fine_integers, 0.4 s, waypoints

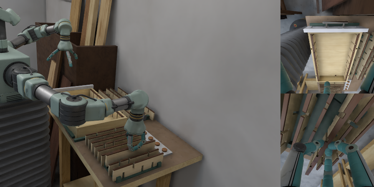R 330 -634 85, 0 0 -100, -22 -98 0, 5, tips 0 -16 146, 7 6 143, -3 6 145. L 454 150 266, 1 0 -100, 95 30 1, 142, tips 0 109 127, 95 -55 129, -95 -55 129. Base. Camera -367 -1246 715, 70 61 -37, 68 -72 11
32953,-63411,8532,-31208,3409,-51,516,0,-1590,14594,675,607,14271,-329,591,14462,45433,14962,26559,18610,25277,77,14210,0,10919,12702,9487,-5488,12902,-9489,-5484,12902,0,0,0

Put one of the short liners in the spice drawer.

33134,-62632,13666,-31203,3416,-46,1892,0,1009,13073,-1476,-859,12423,2143,-1243,12068,45420,14955,26565,18610,25277,76,14210,0,10930,12690,9573,-5547,12802,-9575,-5543,12802,0,-6,-3
